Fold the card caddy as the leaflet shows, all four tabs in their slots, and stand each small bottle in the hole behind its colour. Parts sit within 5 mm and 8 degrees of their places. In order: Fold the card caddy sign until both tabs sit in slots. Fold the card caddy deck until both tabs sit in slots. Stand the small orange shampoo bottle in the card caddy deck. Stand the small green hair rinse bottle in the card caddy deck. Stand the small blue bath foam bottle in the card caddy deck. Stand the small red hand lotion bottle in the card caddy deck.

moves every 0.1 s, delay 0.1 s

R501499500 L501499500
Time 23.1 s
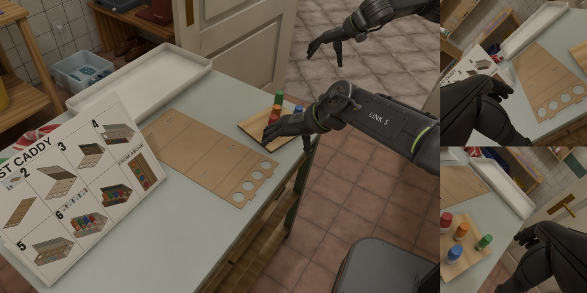C546 R584641486500600500414500550081t513490603i518589604m503589605r489590602l476588586e671607511 L542640391500600500587500450081t513510603i518411604m503410605r489410602l476412586e590575311

Rm500499500
Ri498500500m500484499r500491501l500498501
Ri496500500m500463488r500464495l502480506
Ri496500500m501454468r502447472l505455497
Rm502466464r502459456l506450473
Rm501486475l503470461
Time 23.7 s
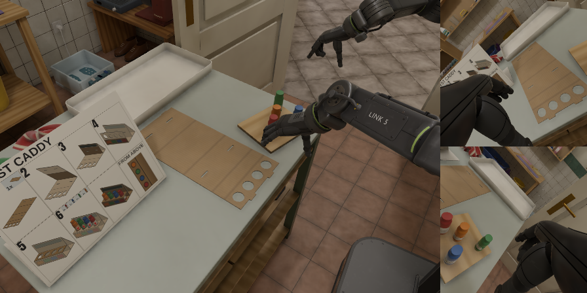C546 R584641486500600500414500550064t513490603i514589604m504544583r490541585l480551588e671607511 L542639391500600500587500450081t513510603i518411604m503410605r489410602l476412586e590575312

Rl502492470
Rm500499495l500500487
Rm500500496r500500496
Rr500501497 Lt506497501i500497499m500499500
Rr500500498l500500499 Lt531478501i501492497m500492499r500497499
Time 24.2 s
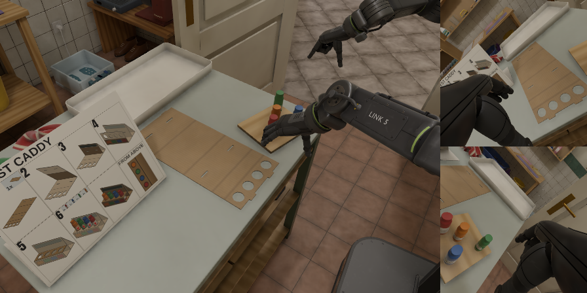C546 R584641486500600500414500550060t513489603i513588604m505537563r491534557l482532551e671607511 L542639391500600500587500450081t513510603i518411604m503410605r489410602l476412586e590575312

Rr500500499 Lt548452489i503480488m500478494r499490496l498496498
Lt541431472i504474481m500472489r497477488l495492494
Lt508427461i504477481m500476487r496475483l492487489
Lt487449470i502487487m500483487r497483487l492488488
Lm500492492r499491491
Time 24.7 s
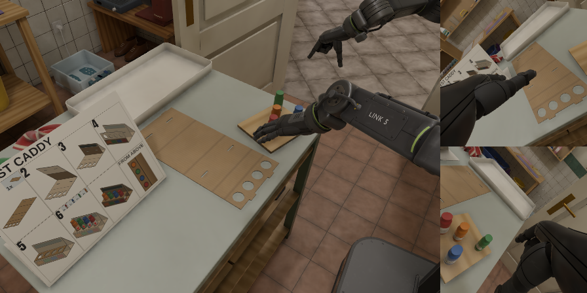C546 R584641486500600500414500550060t513489603i513588604m505537563r491534556l482532550e671607511 L542639391500600500587500450036t564429571i522384587m503378593r486385588l470402578e590575312

Lt489492497i500496496m500495495
Lt493496499r500498498
B502502499
Lm501499499 B508508497
Lt499499499i501498498m501499498 B517516495
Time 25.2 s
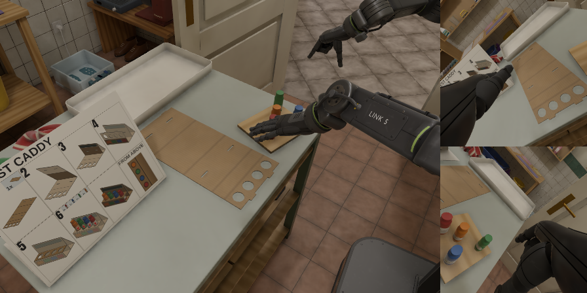C546 R584640486500600500414500550060t513489603i513588604m505537563r491534556l482532550e671607511 L542639392500600500587500450025t547413563i522380583m503371586r486379582l467399575e590575312

B526525492
Lt501500500i500498497 B534532490
Li500499499m500499498 B541538488
Lt499500500i500501501m500499498 B546543486
B549546485
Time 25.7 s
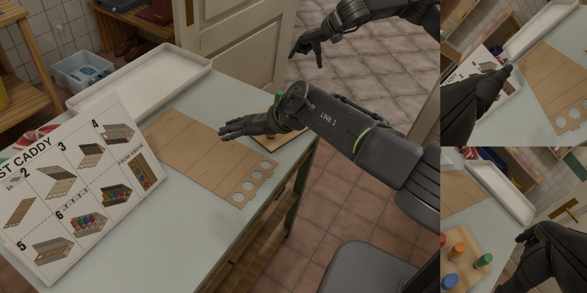C546 R566641484500600500415500553060t513489603i513588604m505537563r491534556l482532550e655607507 L521640391500600500585500447025t548413563i523378580m504372588r486379582l467399574e569575310

Li500501501 B550548484
B551548485
B550547485
B547544486
R502500500 Ll500498498 B541539487
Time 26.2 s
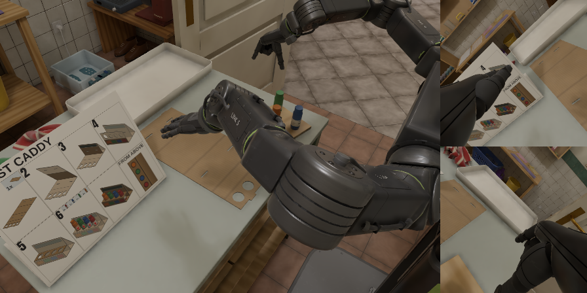C546 R537641483500600500418500558060t513489603i513588604m505537563r491534556l482532550e628607501 L487640393500600500582500442024t546413562i523379581m504373588r486379582l467398574e531575309

B535533489
Ll500498498 B528527491
Ll500498498 B520519494
B511510497
hold
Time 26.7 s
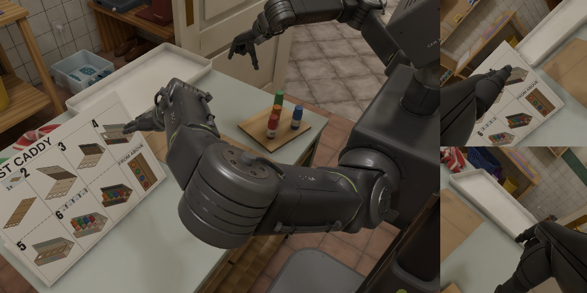C546 R520641483500600500420500560060t513489603i513588604m505537563r491534556l482532550e610607498 L467640394500600500580500440024t546413562i523379581m504373588r486379582l467396571e506575309

Ll499499499
hold
hold
hold
hold
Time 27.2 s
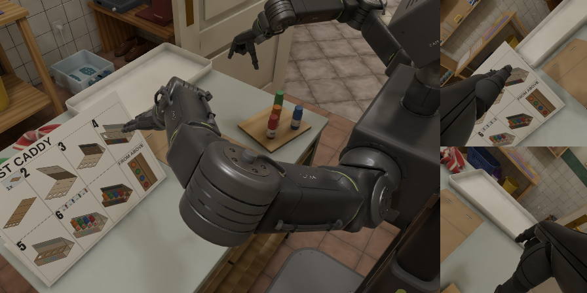C546 R520641483500600500420500560060t513489603i513588604m505537563r491534556l482532550e609607498 L467639395500600500580500440024t546413562i523379581m504373588r486379582l466395570e505575309

hold
hold
Li499504505m500496495r500504504l501501501
hold
Ll500501501
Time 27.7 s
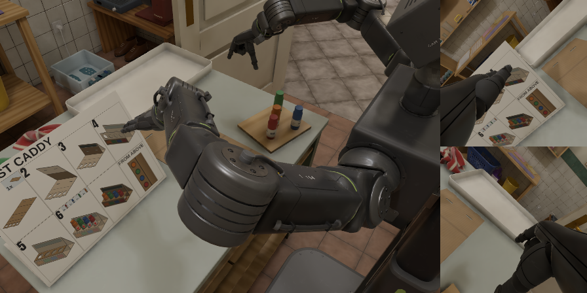C546 R520641483500600500420500560060t513489603i513588604m505537563r491534556l482532550e609607498 L467639394500600500580500440024t546413562i522381584m504372587r486381584l466396571e505575309

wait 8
L502499499
hold
hold
hold
hold
